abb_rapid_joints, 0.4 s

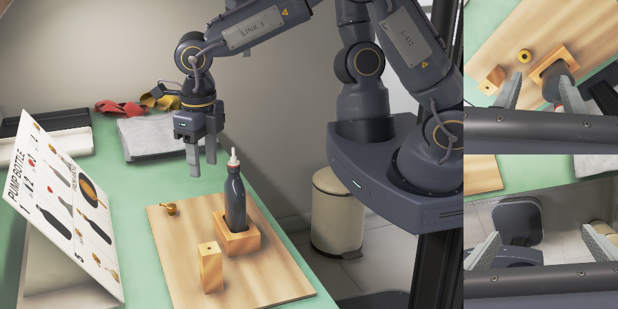R joints 5 2 16 98 -20 85 14, 374 -246 345, 0 0 -100, 0 -100 0, 110. L joints -33 45 -27 77 -2 66 150, 539 101 200, -1 0 -100, -68 -74 0, 50. Torso joints 530. Base. Camera 661 960 633, -19 -88 -43, -97 22 -4
T_ROB_R: MoveAbsJ [5.1,1.5,16.0,98.1,-20.2,84.6,13.7], vmax, fine, tool0;
T_ROB_R: g_MoveTo 110.0;
T_ROB_L: MoveAbsJ [-32.6,44.6,-26.6,77.0,-1.5,66.3,150.2], vmax, fine, tool0;
T_ROB_L: g_MoveTo 50.4;
Set_torso [529.9];
Set_base [0.0,0.0,0.0];

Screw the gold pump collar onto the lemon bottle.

T_ROB_R: MoveAbsJ [5.0,1.4,16.0,98.2,-20.2,84.7,13.7], vmax, fine, tool0;
T_ROB_L: MoveAbsJ [-26.3,52.2,-27.9,80.1,2.2,53.8,156.4], vmax, fine, tool0;
Set_base [0.0,-0.1,0.0];
